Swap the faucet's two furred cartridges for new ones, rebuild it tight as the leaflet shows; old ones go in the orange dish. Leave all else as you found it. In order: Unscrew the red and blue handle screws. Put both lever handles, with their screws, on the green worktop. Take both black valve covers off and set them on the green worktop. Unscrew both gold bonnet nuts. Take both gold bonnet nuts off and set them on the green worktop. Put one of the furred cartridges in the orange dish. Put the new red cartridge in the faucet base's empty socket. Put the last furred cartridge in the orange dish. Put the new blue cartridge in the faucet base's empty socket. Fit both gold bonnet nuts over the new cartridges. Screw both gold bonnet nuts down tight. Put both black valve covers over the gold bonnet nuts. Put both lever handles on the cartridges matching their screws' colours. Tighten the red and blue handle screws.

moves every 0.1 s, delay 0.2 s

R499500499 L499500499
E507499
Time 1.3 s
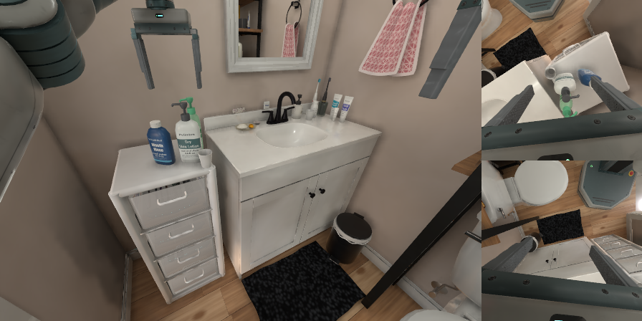C532 R599519326500600500400500494128e637492262 L453524384500600500400500494128e434497312 E496532

E527498
E555496
L500501498 E587494
E616492
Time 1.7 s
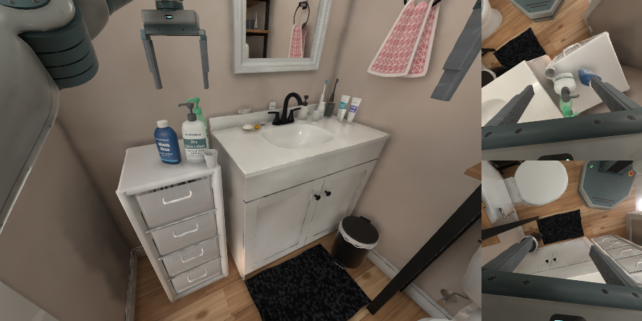C532 R607519317500600500400500503128e639492250 L468524388500600500400500503128e443497318 E502531

E639490
E655488
E663488
E661488
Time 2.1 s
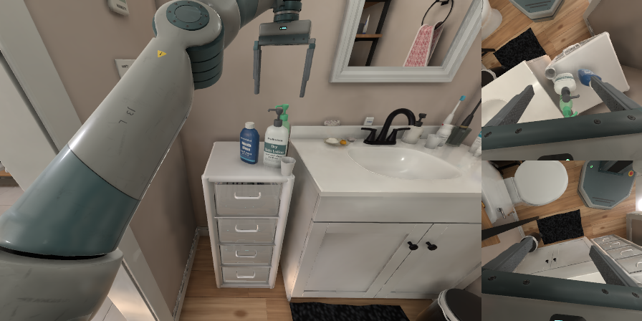C530 R640520248500600500416500554128e632493174 L557525381500600500416500554128e499498334 E533529

E651489
E633490
E607492
E575495
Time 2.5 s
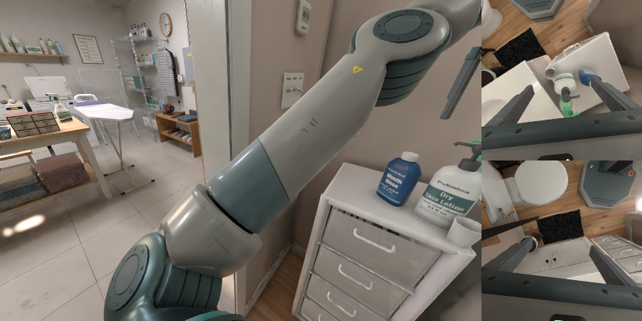C527 R624521157500600500467500595128e573494103 L641527313500600500467500594128e566499312 E571526

E543497
hold
hold
hold
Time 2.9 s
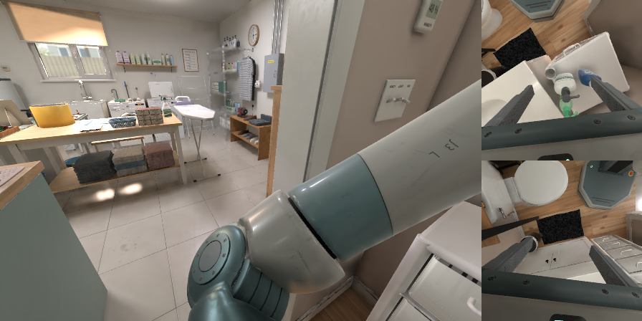C526 R603521128500600500493500600128e539495089 L659527274500600500492500600128e586500292 E586525

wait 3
L499500501
R499498500 L499498501e500498500
R499495500 L499495501e500495500
R498490500e500490500 L498491501e500490501
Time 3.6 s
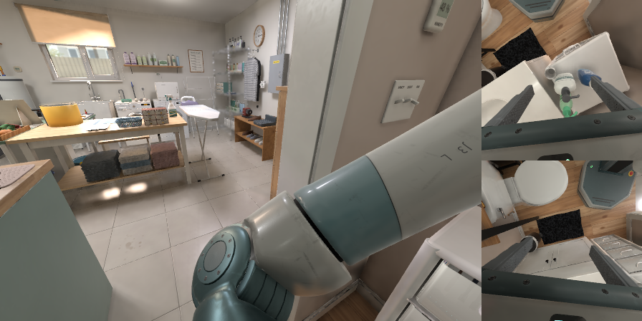C525 R602521127500600500493500600128e538495089 L659527273500600500493500600128e587500291 E586525

R498486501e500486500 L498486501e500487500
R498482501e500482500 L498482501e500482500
R499478501e501477500 L499478501e501478499
R499474501e501474500 L499474500e501475498
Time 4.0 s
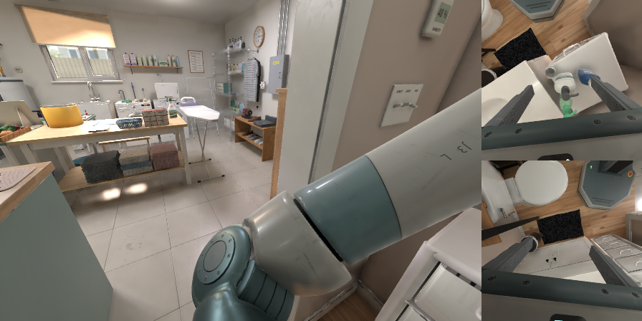C525 R602521127500600500493500600128e538496089 L659527273500600500493500600128e587500291 E586525

R499470501e501471501 L499471500e502474495
R499467501e501470503 L499467500e501473489
R499468501e501470502 L499468501e501473490
R499469501e501471502 L499469501e500472493
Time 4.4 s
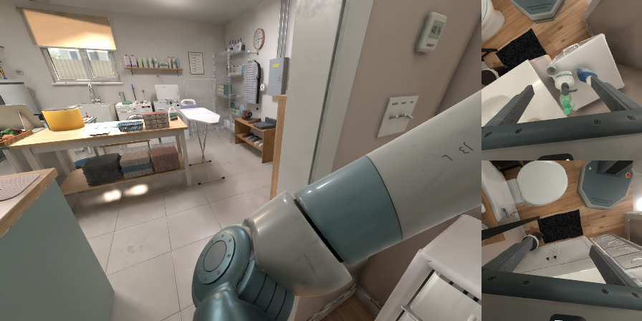C525 R602521127500600500493500600128e538494089 L659526273500600500493500600128e587500290 E586525

R499471500e501471501 L499471501e500472496
R499471501e500471501 L498472501e500472499
R499472500e500472501 L498472501e500473499
R498474501e500473500 L498474501e501474501
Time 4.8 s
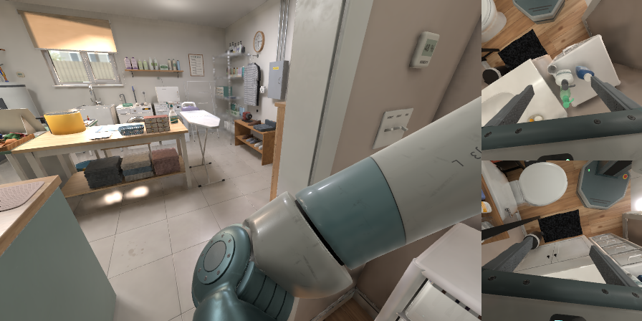C525 R602520127500600500493500600128e538494089 L659525273500600500493500600128e587500288 E586525

R498474501e501474500 L499473501e501474499
R499473501e501473500 L499473501e501473499
R499471500e501472501 L499472501e500472498
R499472500e501472500 L498473500e500473500
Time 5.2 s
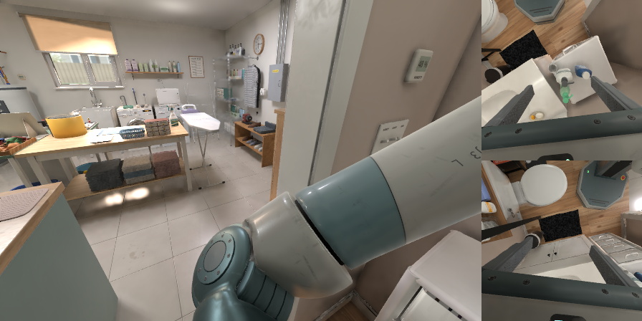C525 R602520127500600500493500600128e538494089 L659525273500600500493500600128e587500288 E586525

R498473501e500473500 L498473500e501474501
R498473501e500472500 L498473500e501474499
R499473501e500472500 L499473501e501474500
R499472501e501472501 L499472501e501473499
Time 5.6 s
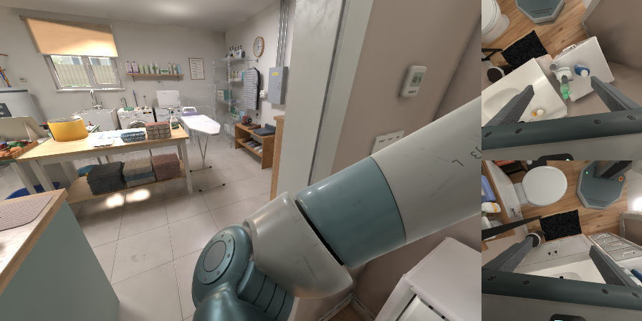C525 R602520127500600500493500600128e538494089 L659525273500600500493500600128e587500288 E586525

R499473501e501472500 L499473501e501473502
R499472501e501472500 L498472501e501472500
R499471501e500471501 L498472501e500472499
R498472501e500472501 L498472501e500473499
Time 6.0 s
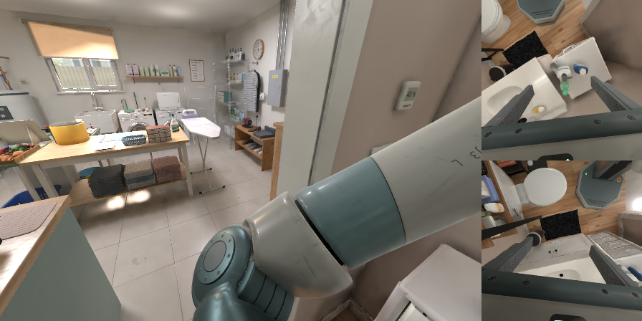C525 R602520127500600500493500600128e538494089 L659526273500600500493500600128e587500289 E586525

R498472501e500472501 L498472501e500473498
R498474500e500473500 L498474501e501474500
R499473500e501473500 L499473501e501474499
R499473501e501473500 L499473501e501474500
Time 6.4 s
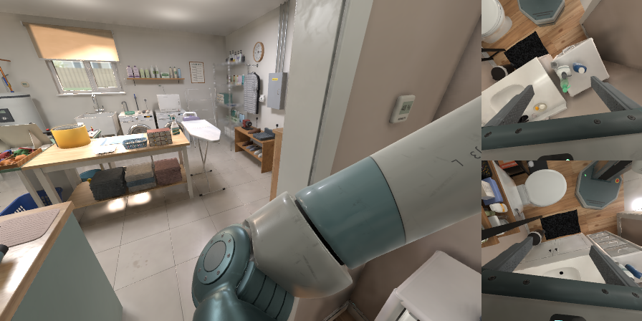C525 R602520127500600500493500600128e538495089 L659525273500600500493500600128e587501288 E586525

R499472501e501472500 L498473501e501473500
R498473501e501472500 L498474501e501474500
R498472501e501472501 L498473501e500474498
R498473501e501473500 L498473501e501474499
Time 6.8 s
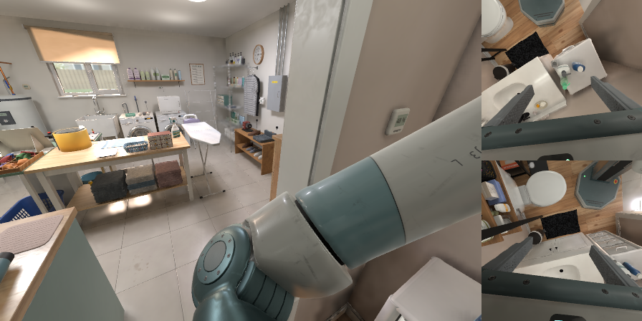C525 R602520127500600500493500600128e538495089 L659526273500600500493500600128e587501289 E586525

R499473501e501473500 L498473500e501474500
R499473501e501472500 L498473500e501473499
R499473501e500472501 L498473501e501473499
R498472501e500472501 L498473501e501474498
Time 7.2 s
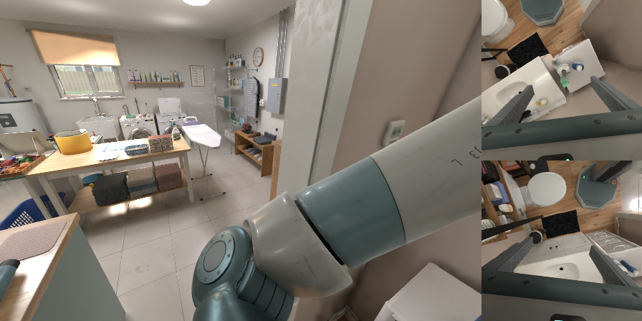C525 R602520127500600500493500600128e538495089 L659526273500600500493500600128e587501289 E586525

R498473501e500473500 L498473501e501474499
R498474501e500474500 L498475501e501475503
R498477501e500475499 L498477501e501475506
R499481501e500477498 L499481501e500475511
